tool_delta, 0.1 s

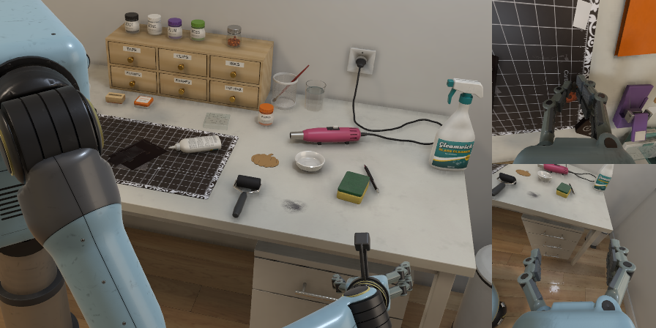R 268 764 803, 28 46 84, 94 -29 -15, 104. L -456 872 1465, -12 99 1, -96 -12 24, 9. Camera 906, 2 55 84, 100 -4 0

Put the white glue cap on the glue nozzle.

R500500500 L499457492502500518498
